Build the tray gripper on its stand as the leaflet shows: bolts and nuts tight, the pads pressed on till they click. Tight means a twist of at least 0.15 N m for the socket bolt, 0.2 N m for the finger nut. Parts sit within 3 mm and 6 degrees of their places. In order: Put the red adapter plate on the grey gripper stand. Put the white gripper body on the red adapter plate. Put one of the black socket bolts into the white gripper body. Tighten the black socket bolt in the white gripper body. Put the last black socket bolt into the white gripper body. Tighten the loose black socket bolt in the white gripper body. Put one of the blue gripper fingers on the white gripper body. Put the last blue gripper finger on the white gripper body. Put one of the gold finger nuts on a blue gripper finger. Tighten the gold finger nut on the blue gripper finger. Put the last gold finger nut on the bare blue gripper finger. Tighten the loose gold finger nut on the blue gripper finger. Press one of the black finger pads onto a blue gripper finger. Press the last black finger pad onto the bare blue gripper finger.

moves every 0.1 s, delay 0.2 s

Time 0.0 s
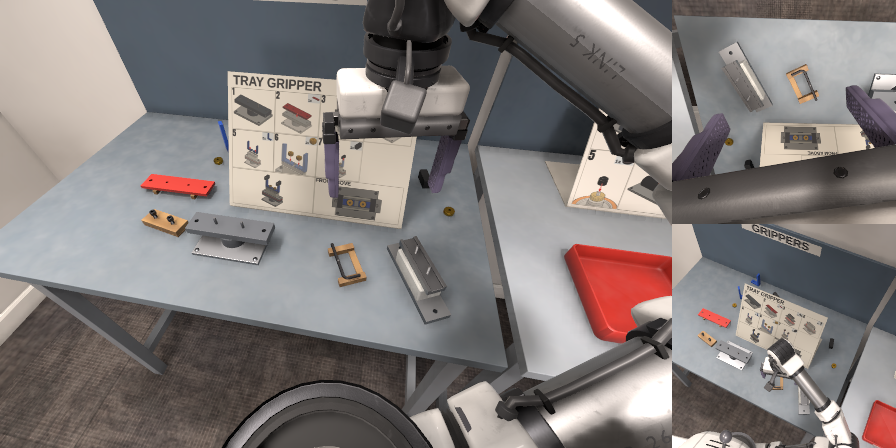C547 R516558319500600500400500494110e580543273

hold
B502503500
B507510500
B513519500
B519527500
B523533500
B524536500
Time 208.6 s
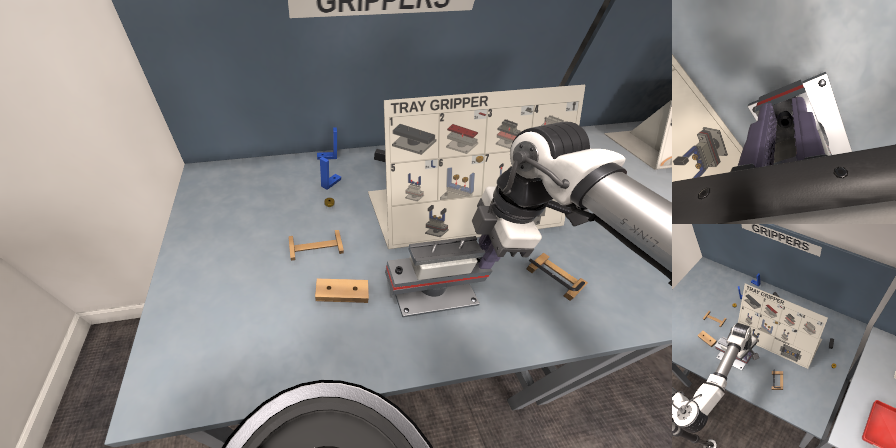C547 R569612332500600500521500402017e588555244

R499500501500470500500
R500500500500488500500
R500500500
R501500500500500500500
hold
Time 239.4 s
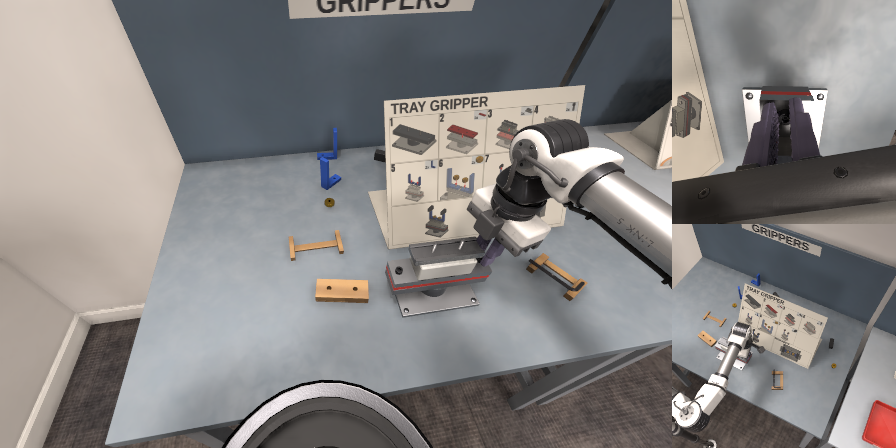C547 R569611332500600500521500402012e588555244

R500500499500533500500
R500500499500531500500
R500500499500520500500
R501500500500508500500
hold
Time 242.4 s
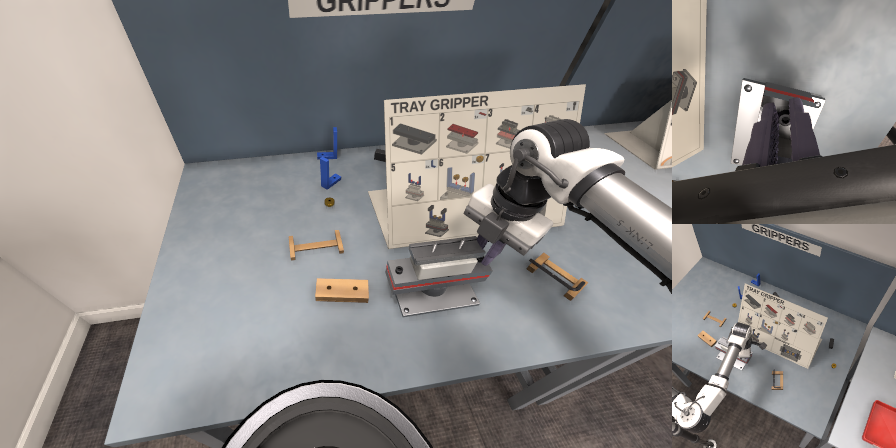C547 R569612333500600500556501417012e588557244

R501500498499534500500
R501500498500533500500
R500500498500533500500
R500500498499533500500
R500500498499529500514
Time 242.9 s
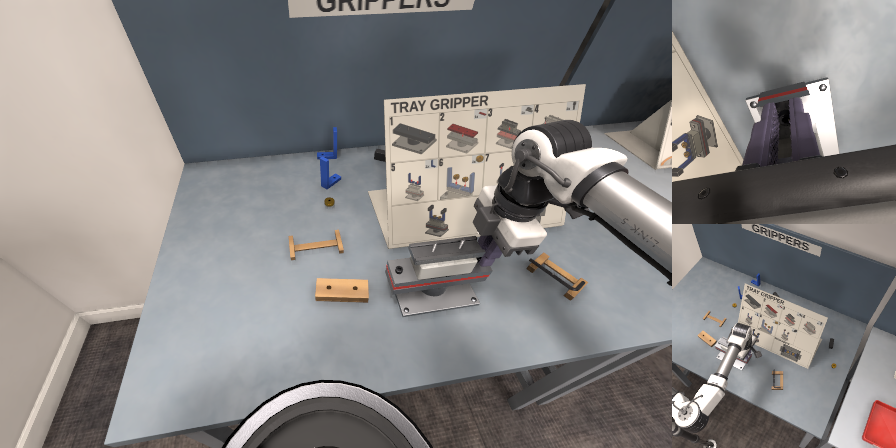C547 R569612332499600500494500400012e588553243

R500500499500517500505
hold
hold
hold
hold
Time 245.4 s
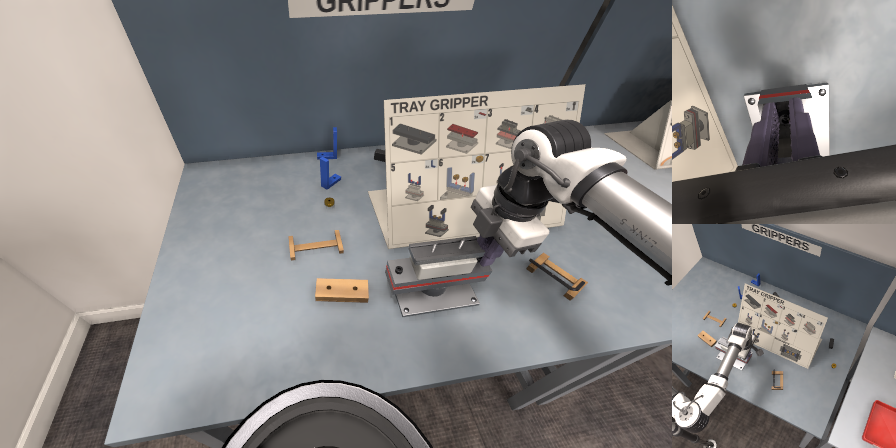C547 R569612332499600500506500400012e588554243

R499500498499529500514
R499500498500517500505
R500500499
hold
R500499501499494500500
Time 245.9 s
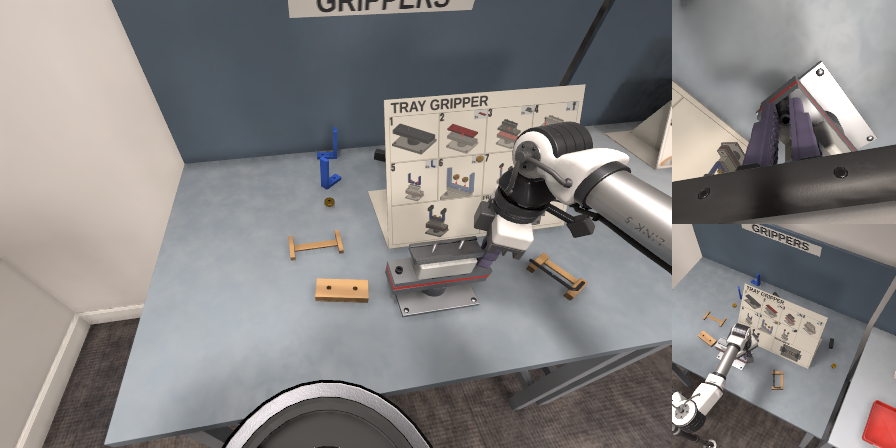C547 R569612331499600500467500406022e587551242

R500500502499478500500
R500500503500463500500e504513503
R500500502501457500500
R500500502501456500500
R499500502500456499500
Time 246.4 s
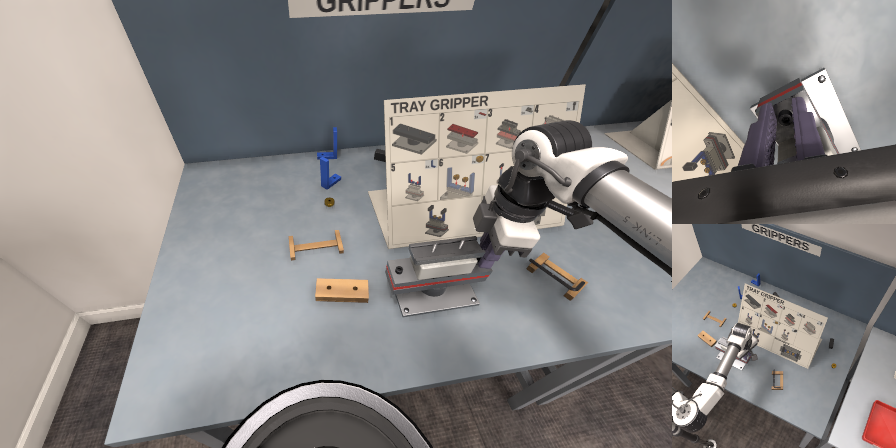C547 R569612332499600500512500401017e588555243

R499500502500461499483
R499500501500477500500
hold
hold
hold
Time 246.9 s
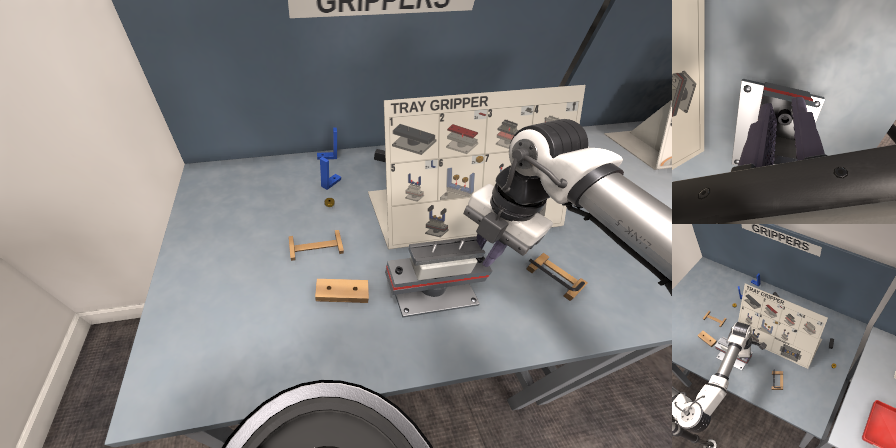C547 R568612333500600500560500420016e589558245

hold
R500501500500504500500
R500501499500516500500
R501501499500528500500
R501501498500533500500
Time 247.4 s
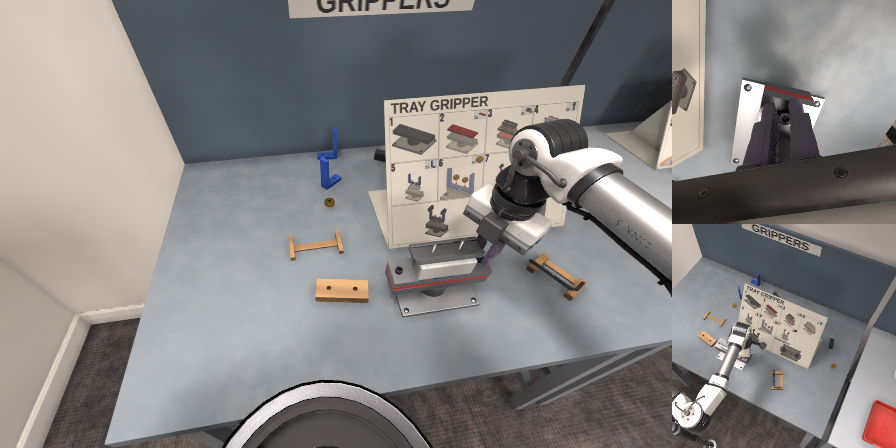C547 R568612333500600500556500417012e589557244

R501501498500533500500
R500501498500533500500e499497497
R500501498500533500500
R500501498500533500500
R500501498500529500500
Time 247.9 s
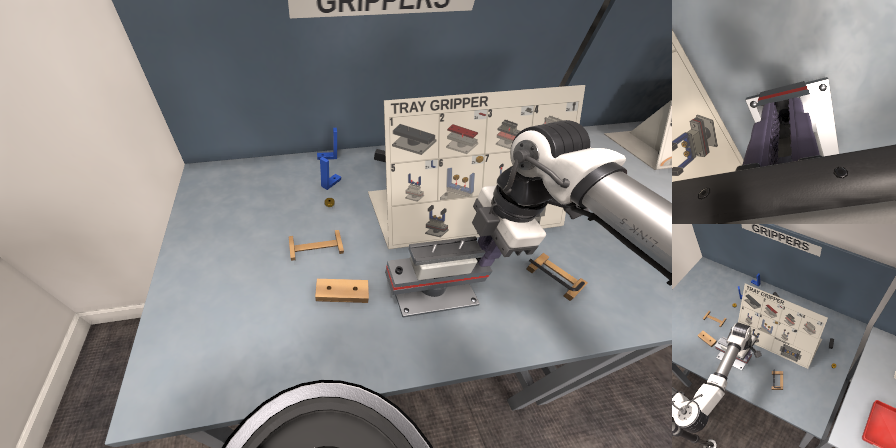C547 R569612332500600500499500400012e588554243

R500501499500517500500
hold
hold
R500500500500500500500
hold
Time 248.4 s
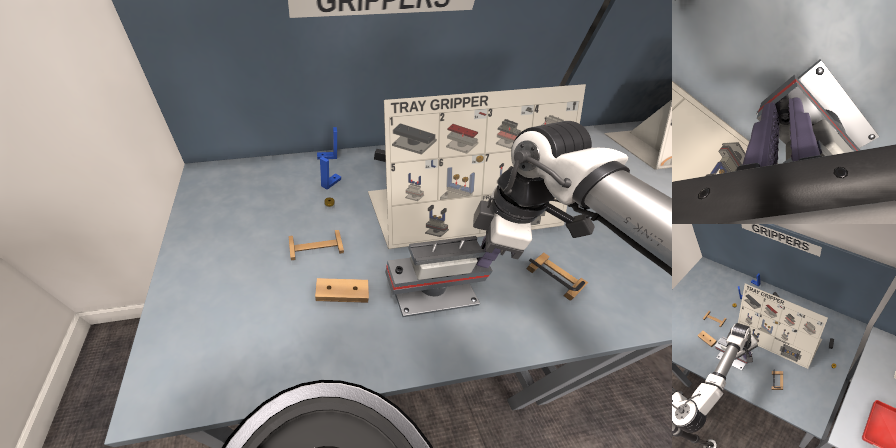C547 R569612331500600500466500406012e587551243

hold
hold
hold
R500500500500500500515
R500500500500500500505
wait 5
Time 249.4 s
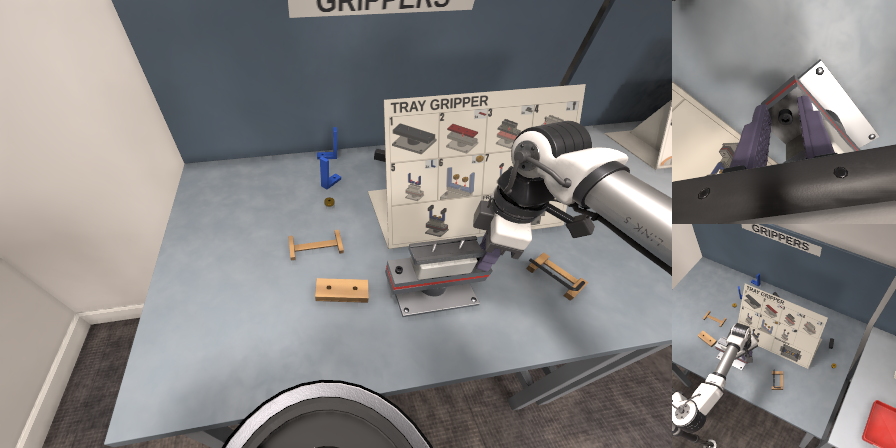C547 R569612331500600500466500406027e587551243

hold
hold
hold
R500500500500490500500
R501501501500473500500
R501501501500461500500
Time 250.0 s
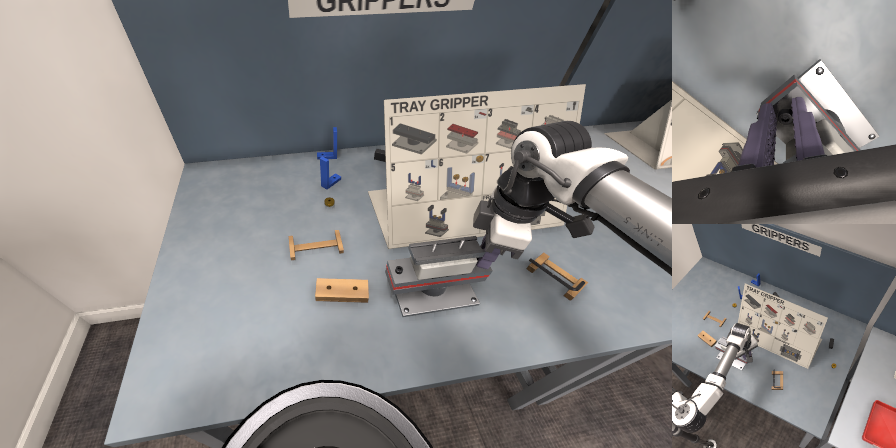C547 R569612331500600500471500404017e587552243

R500501502500458500500
R499500502500458500500
R499500502500457500500
R499500502500467500483
R500500501500484500500
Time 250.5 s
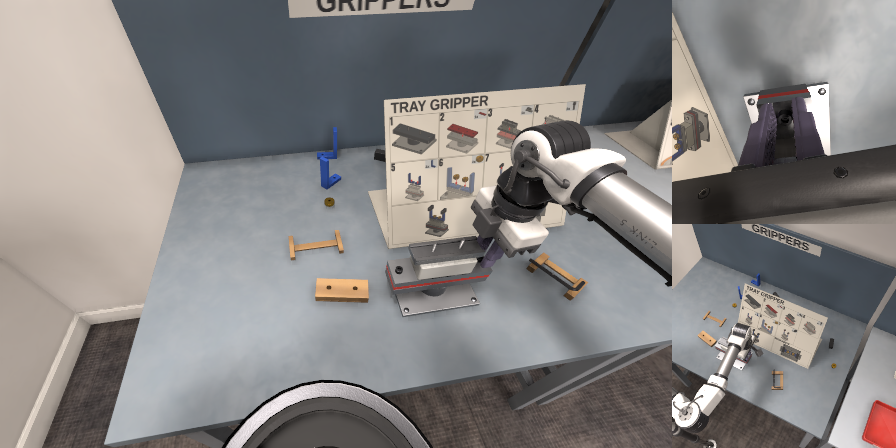C547 R569612332500600500537500407017e588557244

hold
hold
R500500500500500500500
hold
hold
hold
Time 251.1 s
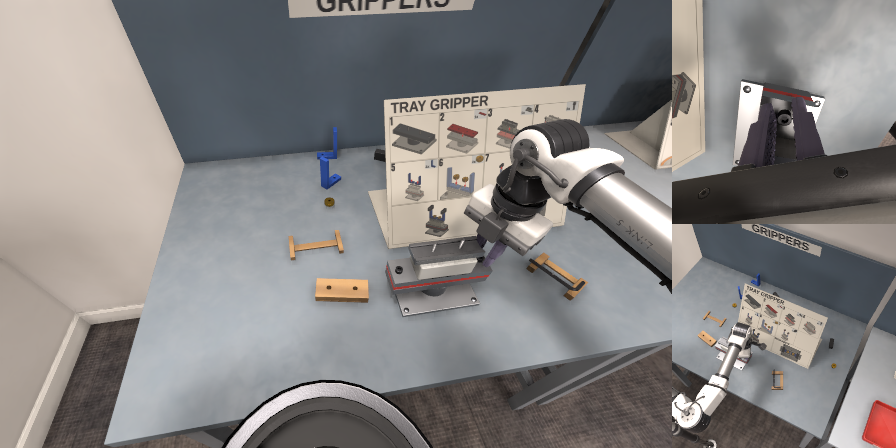C547 R569612332500600500557500418017e589558244

hold
hold
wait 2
R500500498500513500500
R501500498500525500500
R501500498499530500500e499495499
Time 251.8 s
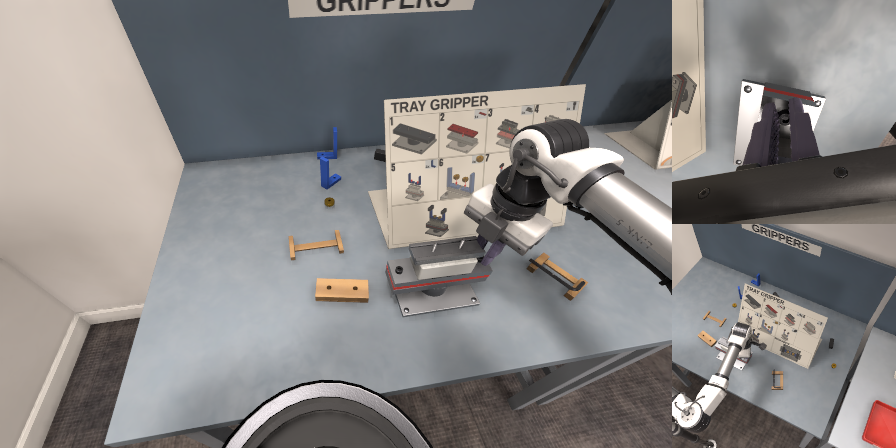C547 R569612332500600500546501411012e588557244

R501500498499531500500
R500500498500531500500
R500500498500531500500
R500500498499531500500
R500500498499529500500
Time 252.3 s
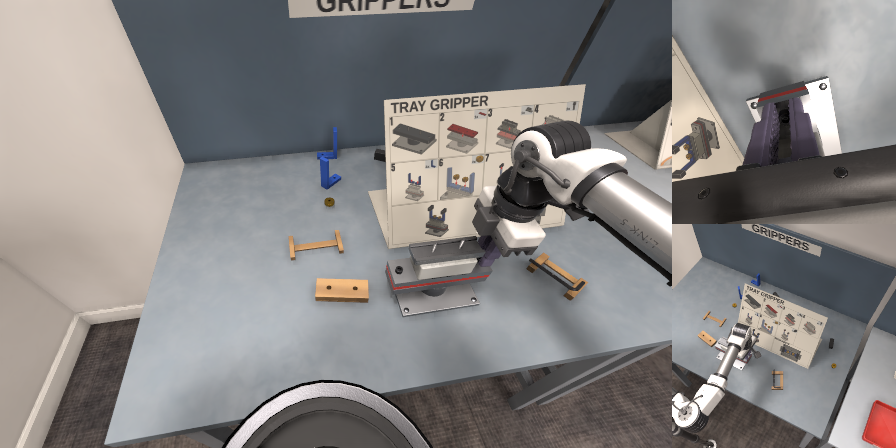C547 R569612332500600500497500400012e588554243

R500500499500518500500
R500500499
hold
hold
R500500500500499500514
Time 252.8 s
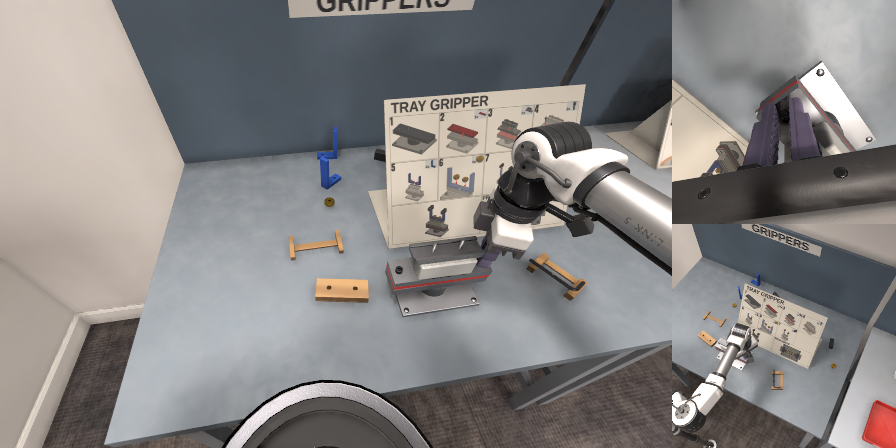C547 R569612331500600500470500405012e587551242

R500500500500499500505
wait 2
R500500500500500500500
hold
R500500500500491500500
R500500501500475500500
R500500502500463500500e503512503
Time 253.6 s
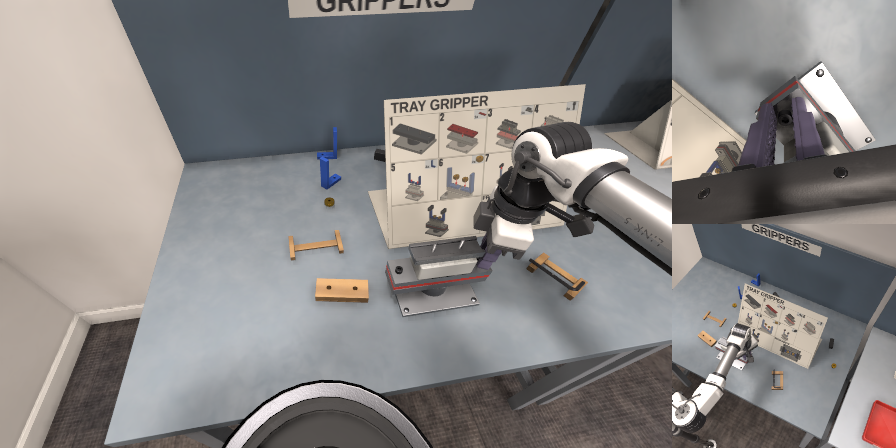C547 R569612331500600500475500403017e587552242

R500500502500459500500
R500500502500459500500
R500500502500460500500
R499500502500468500483
R499500501500484499500
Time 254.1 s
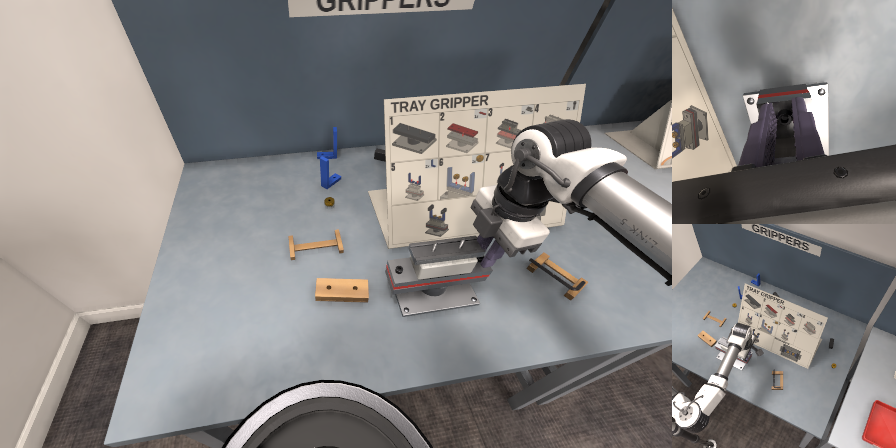C547 R569612332499600500545500411017e588557244

R500500500
hold
hold
hold
hold
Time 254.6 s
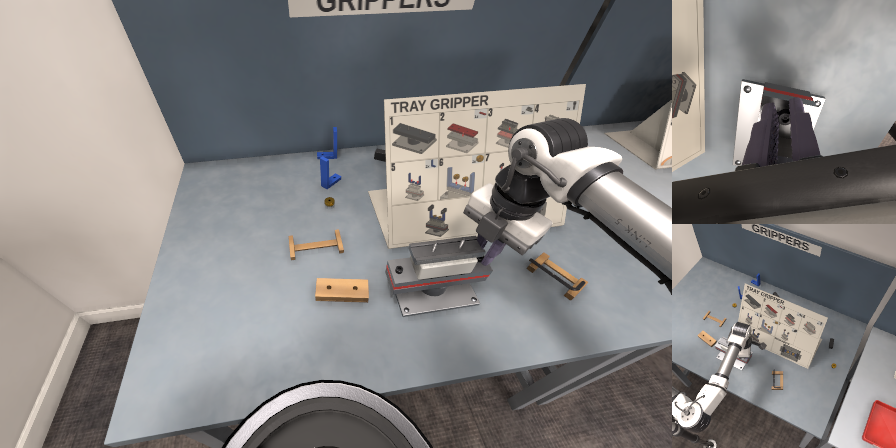C547 R568612333500600500557500418011e589557245

hold
R501500499500513500500
R501500498500525500500
R501500498500530500500
R501500498500531500500
R501500498500531500500e499496497
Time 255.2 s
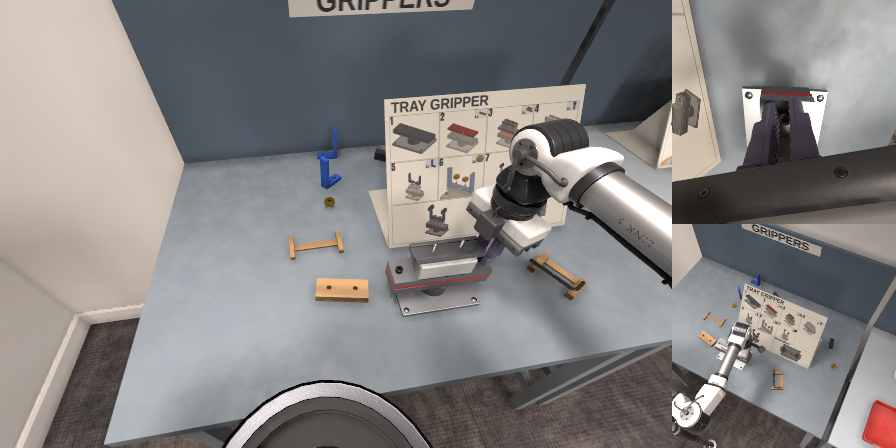C547 R569612332500600500531500405011e588555244

R501500498500531500500
R500500498500531500500
R500500498500529500500
R500500499500518500500
R500500499500507500500
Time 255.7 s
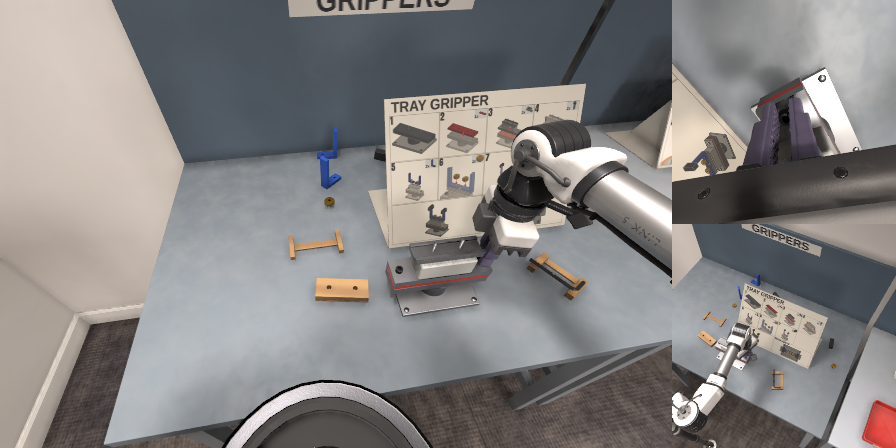C547 R569612331500600500473500404011e587552243

hold
hold
R500500500500500500514
R500500500500500500506
hold
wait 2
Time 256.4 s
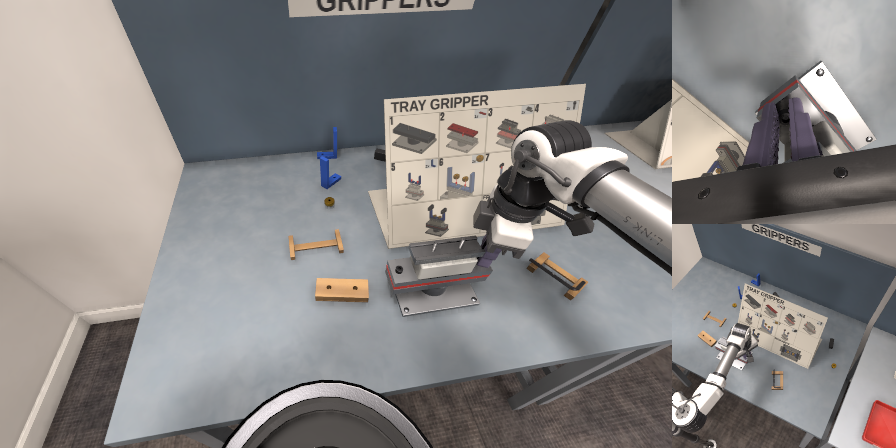C547 R569612331500600500470500405011e587551243

hold
R500500500500497500500
R500500501500483500500
R500499502500468500500
R500500502500460500500
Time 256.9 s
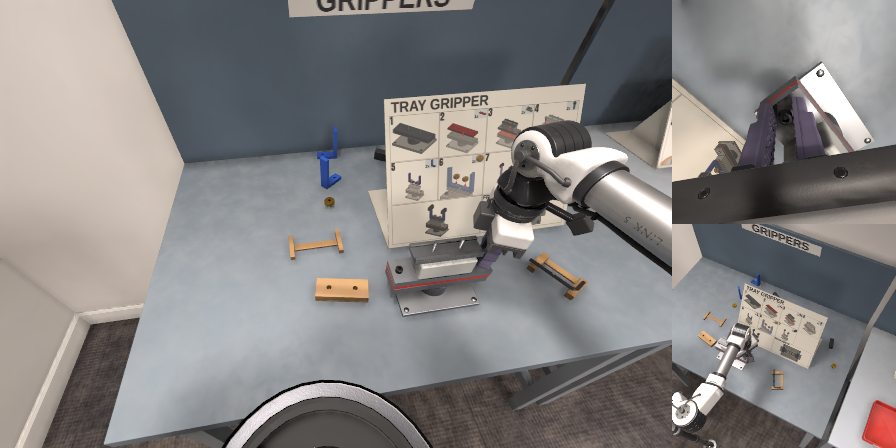C547 R569612331500600500480500402017e587552243

R500500502500459500500
R500500502500459500500
R499500501500462500483
R500500501500476500500
R500500500500491500500
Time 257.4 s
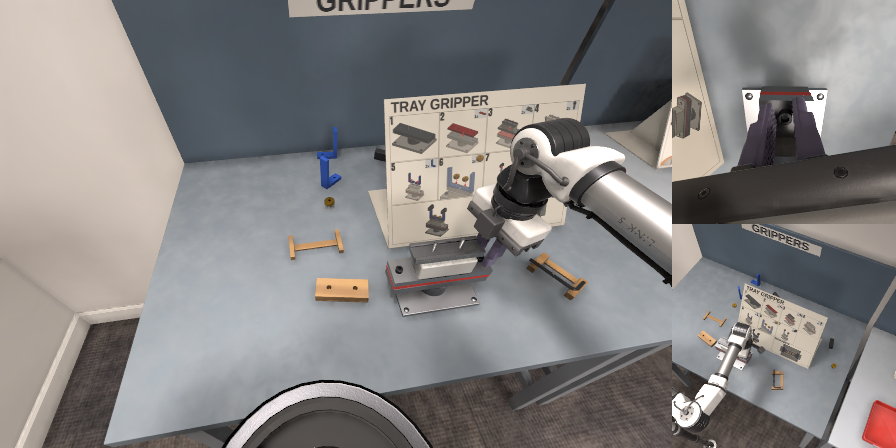C547 R568611332500600500550500414017e588557244

hold
hold
hold
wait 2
R501500499500513500500
R501500498500525500500e499496498
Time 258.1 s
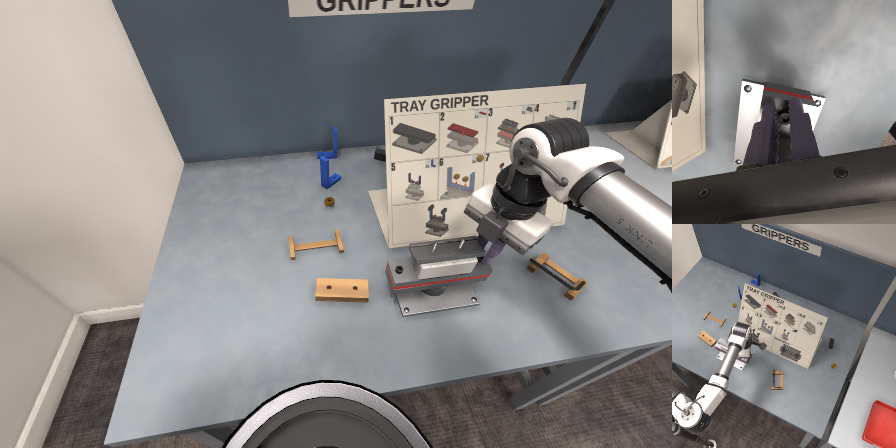C547 R568611333500600500557500418011e589557244

R501500498500531500500
R501500498500531500500
R501500498500531500500
R501500498500531500500
R500500498500531500500e499495498
